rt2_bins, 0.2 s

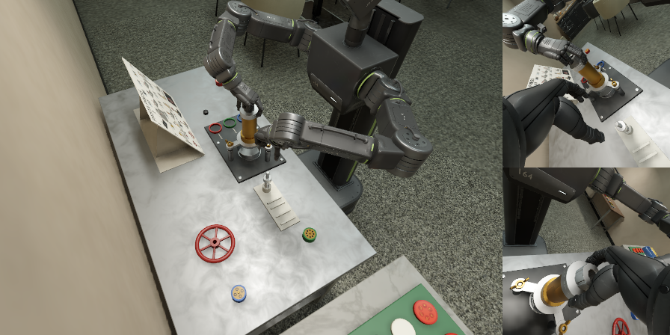R 457 -15 238, 0 -2 -100, -64 77 -1, 58, tips 13 3 105, 20 74 105, 5 73 105, -8 35 48, -18 34 44. L 488 178 248, 0 0 -100, 2 100 0, 66, tips 12 0 105, 20 -79 106, 5 -79 106, -8 -34 56, -18 -33 50. Base. Camera 816 653 916, -29 -53 -80, -88 48 0

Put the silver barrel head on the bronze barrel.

0 128 128 127 128 128 128 117 128 128 128 128 128 128 128 128 128 128 128 128 128 128 128 128 128 128 128 128 128 45 128 128 128 128 128 128 128 128 128 128 128 128 128 128 128 128 128 128
